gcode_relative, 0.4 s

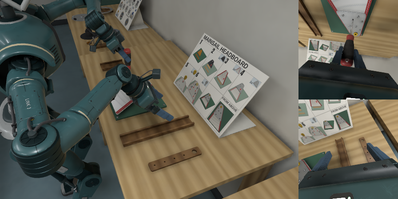R 444 -360 1029, 70 -10 -71, -15 -99 0, 110. L 422 -29 1061, 55 -10 -83, 18 98 0, 33. Base. Camera 168 -885 1541, 30 71 -63, 92 -39 0

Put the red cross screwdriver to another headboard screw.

T2 G91 G1 X0.3 Y17.2 Z-0.8 A0.3 B0.3 C12.3 S0.5
